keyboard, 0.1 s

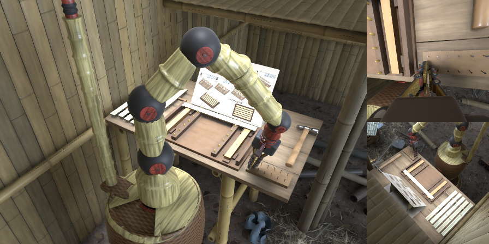R 281 888 871, -15 96 22, 81 25 -53, 2. Base. Camera 1713, -1 61 80, 100 2 0

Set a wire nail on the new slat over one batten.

> r6 x2
